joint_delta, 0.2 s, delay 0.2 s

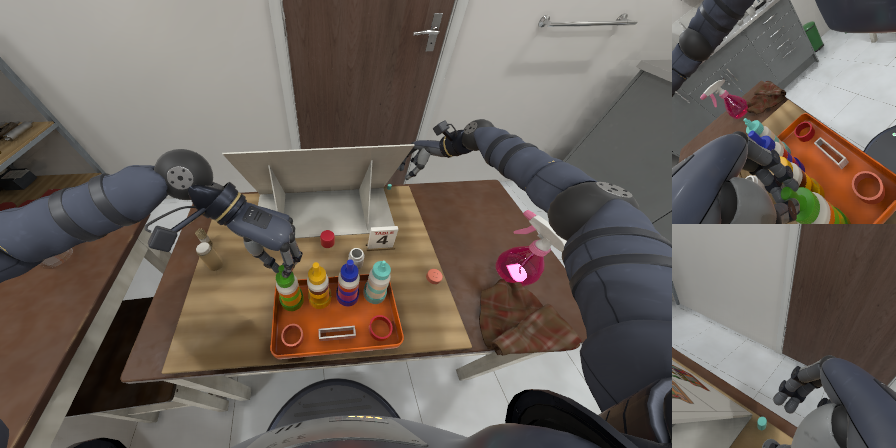R joints 75 37 -81 42 119 -49 -13, 724 -278 97, -10 47 -88, 98 20 0, 34, tips 15 23 124, 24 71 125, 6 71 126, -10 40 66, -22 39 60. L joints 75 50 -76 119 112 -66 -40, 368 78 172, -10 -6 -99, 24 97 -9, 2, tips 16 -39 124, 24 -58 125, 5 -53 124, -10 -43 56, -22 -42 51. Torso joints 628. Base. Camera 127 -7 585, 63 -6 -77, -9 -100 0

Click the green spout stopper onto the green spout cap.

R485465508459499511486499t500500500i500501500m500499500r500501500l500500500 L497500499497499501497498t500494498i499505498m500502499r500500500l500501500 B500500500
